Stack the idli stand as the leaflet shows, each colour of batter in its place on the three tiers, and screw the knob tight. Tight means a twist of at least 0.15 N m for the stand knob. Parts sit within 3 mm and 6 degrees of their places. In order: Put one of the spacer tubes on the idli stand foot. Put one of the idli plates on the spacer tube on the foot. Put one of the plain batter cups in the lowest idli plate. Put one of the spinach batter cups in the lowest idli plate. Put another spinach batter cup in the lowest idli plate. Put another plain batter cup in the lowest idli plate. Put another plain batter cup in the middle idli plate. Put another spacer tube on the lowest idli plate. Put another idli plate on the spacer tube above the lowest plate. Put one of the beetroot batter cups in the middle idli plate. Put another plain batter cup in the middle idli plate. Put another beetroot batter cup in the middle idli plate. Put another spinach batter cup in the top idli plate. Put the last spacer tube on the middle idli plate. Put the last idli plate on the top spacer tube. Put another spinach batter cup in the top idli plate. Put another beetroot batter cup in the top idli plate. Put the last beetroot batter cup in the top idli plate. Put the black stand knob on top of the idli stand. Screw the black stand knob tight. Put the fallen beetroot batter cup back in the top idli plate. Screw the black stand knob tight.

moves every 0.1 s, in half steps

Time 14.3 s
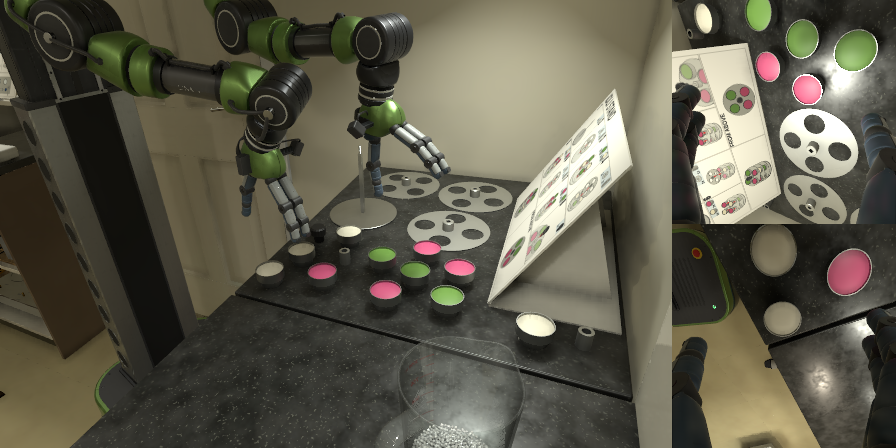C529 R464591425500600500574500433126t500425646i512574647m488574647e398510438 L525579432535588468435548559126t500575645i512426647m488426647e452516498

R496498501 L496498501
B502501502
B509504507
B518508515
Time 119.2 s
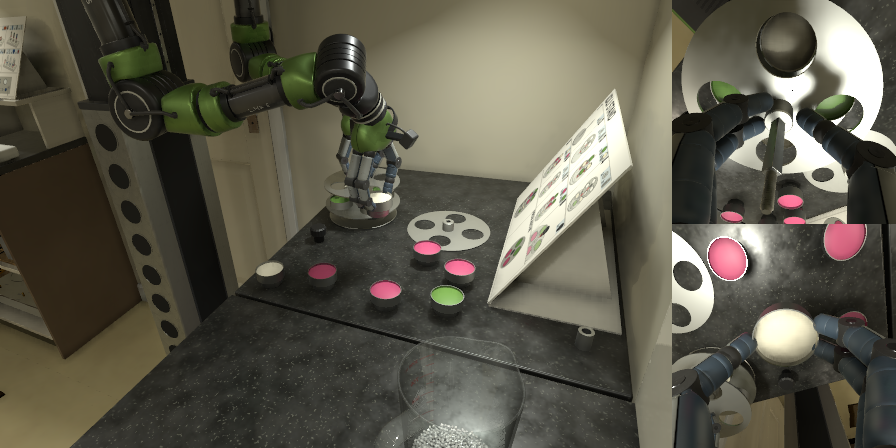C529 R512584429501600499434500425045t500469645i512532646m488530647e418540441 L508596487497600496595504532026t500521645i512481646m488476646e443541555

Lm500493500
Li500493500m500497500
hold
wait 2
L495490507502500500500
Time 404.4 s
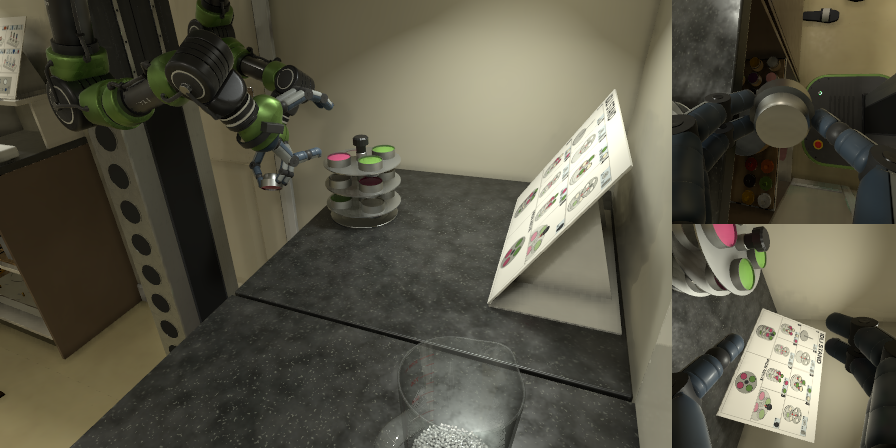C529 R487556444574530560524405518067t500457646i512542647m488542647e380539460 L453602498496579439414528542044t500531645i512469647m488470646e412527582

R526466498495480478500 L519450459479506493500
R532452500492472471500 L527430444468508490500
R532448500491468467500 L532426437466508491500
R528450496489468465500 L534424437464508491500
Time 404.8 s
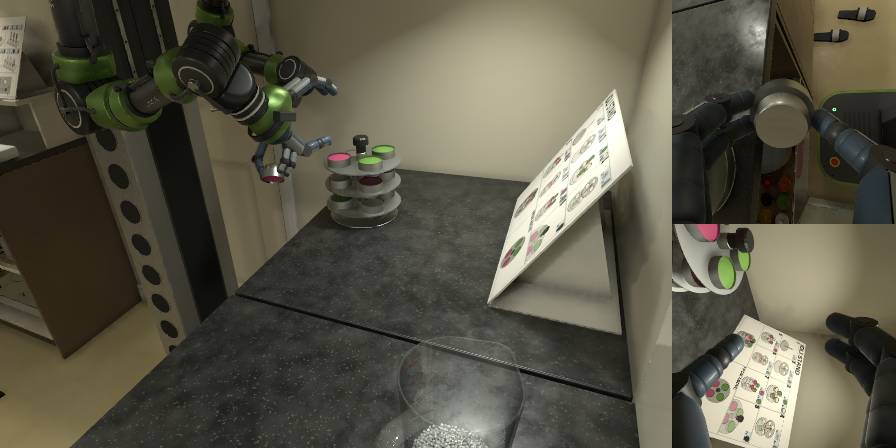C529 R492550444569523569508403524067t500457646i512542647m488542647e386541457 L457592490496570428416537540044t500531645i512469647m488470646e412528580

R524452495489468465500 L534424439466508489500
R519456493487468465500 L534422439464508489500
R517458492485468468500 L534424439466508489500
R513462490485468468500 L532424441464510489500
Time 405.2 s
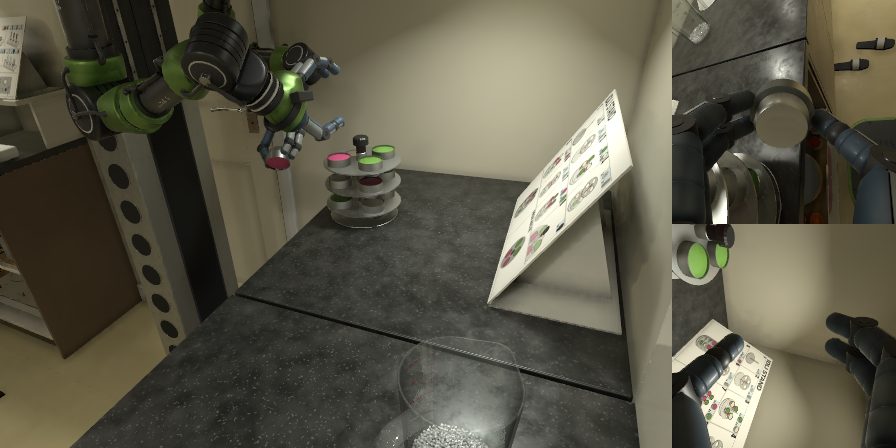C529 R495542443559516579485406530067t500457646i512542647m488542647e393542452 L463579479497555416421550536044t500531645i512469647m488470646e414531576

R510464486483468468500 L531424445464510487500
R508468485483468468500 L529422450464510487500
R504472483483470468500 L528420452464510485500
R502476484483468468500 L526416452466510485500
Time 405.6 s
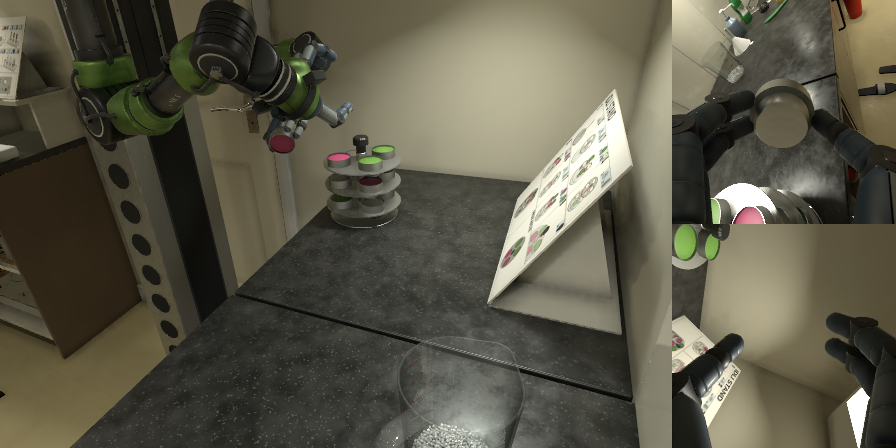C529 R497537441546514588462414534067t500457646i512542647m488542647e400543447 L468566470495537407427562529044t500531645i512469647m488470646e418533572

R500480484483468468500 L526414454466510485500
R499482480481468468500 L527414458466510485500
R497486476481468468500 L527416464466510485500
R496488472481468468500 L528420468466510485500
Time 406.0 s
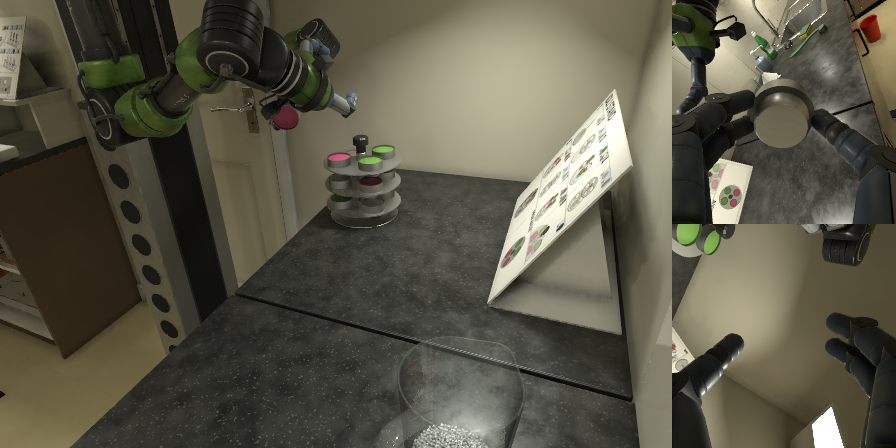C529 R496534438532516593441426533067t500457646i512542647m488542647e406543443 L473552463492519402434573520044t500531645i512469647m488470646e422536568

R494490473482468470500 L530424470466510485500
R492492471484470472500 L534430467464510485500
R492494471484472472500 L538440465464508485500
R492494473487476476500 L545452463464504487500
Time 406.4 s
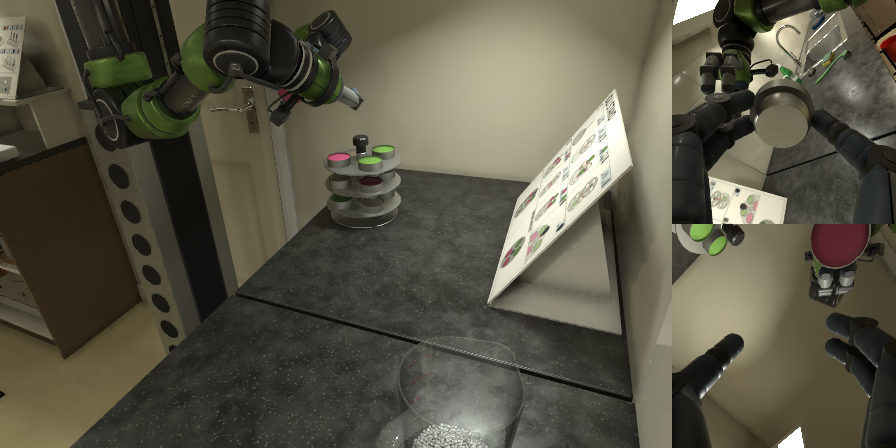C529 R495533433518521596425440527067t500457646i512542647m488542647e412542437 L478540457487500401442581508044t500531645i512469647m488470646e427539562

R491494477489480479500 L551464463464500489500
R491494481490484483500 L558478464468498490500
R492496487492488487500 L560490465473496494500
R495498491 L556500470479494495500
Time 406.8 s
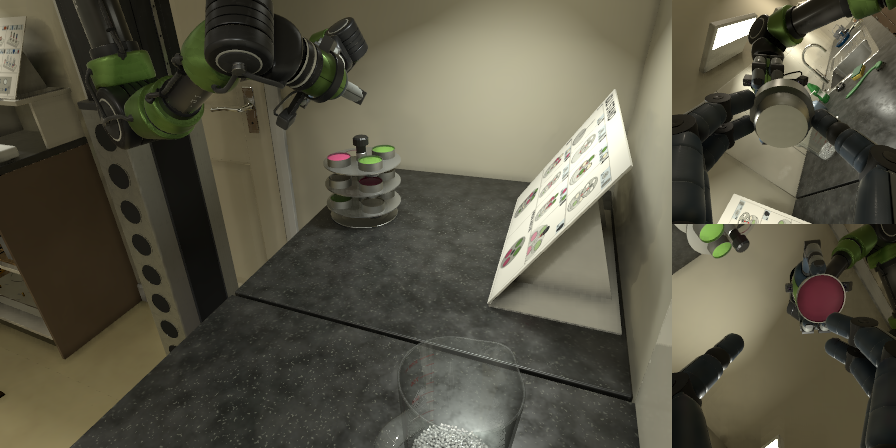C529 R494532429511525596416450522067t500457646i512542647m488542647e414541434 L488535451487483402447584493044t500531645i512469647m488470646e435541556

L549506475484494498500
L540508480488494500500
L532506485492494499500
L519504493t500488498i500512497
